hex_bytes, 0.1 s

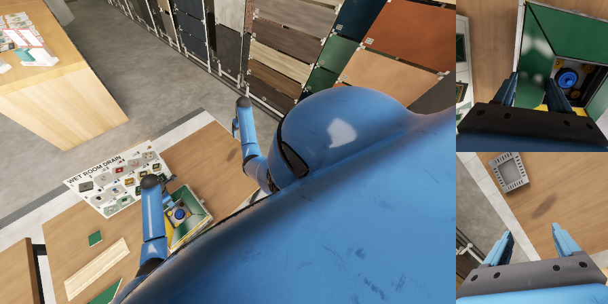R 76 722 603, 0 100 -1, -90 0 -43, 74. L -315 825 228, 3 100 -5, 65 -6 -76, 54. Base. Camera 942, 0 84 54, 100 0 0

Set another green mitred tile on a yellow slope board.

80080080080080080036D8008008008008008004BF800800800
